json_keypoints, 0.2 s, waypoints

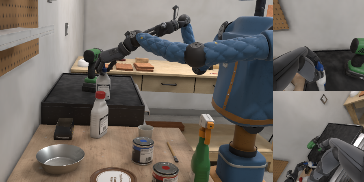R 420 -367 410, 56 81 -18, 70 -58 -43, 96, tips 17 -13 122, 29 106 124, 6 107 125, -18 107 121. L 680 -112 234, 17 -50 -85, -95 -31 0, 21, tips 17 -27 123, 25 -64 125, 6 -64 125, -14 -57 121. Camera 688 1230 479, -12 -96 -25, -99 11 7
{"right": {"points": [353.0, -464.2, 432.3, 379.4, -333.6, 435.1, 460.2, -400.4, 385.5], "thumb": [16.8, -12.7, 121.9], "index": [29.1, 105.9, 123.5], "middle": [5.6, 107.0, 124.6], "ring": [-18.0, 106.8, 121.1]}, "left": {"points": [660.4, -51.5, 335.6, 660.8, -118.1, 233.7, 699.7, -105.4, 233.8], "thumb": [17.0, -26.6, 123.1], "index": [25.0, -63.7, 125.2], "middle": [5.6, -64.4, 124.5], "ring": [-13.5, -57.4, 121.0]}}

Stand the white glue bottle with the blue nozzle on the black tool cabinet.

{"right": {"points": [352.9, -463.5, 432.2, 379.4, -332.9, 434.9, 460.3, -399.8, 385.5]}, "left": {"points": [660.6, -50.0, 329.6, 667.9, -114.4, 227.8, 693.3, -106.1, 227.9], "thumb": [22.4, -57.9, 111.0], "index": [23.0, -43.4, 117.6], "middle": [5.6, -54.6, 120.5], "ring": [-13.3, -57.8, 121.0]}}
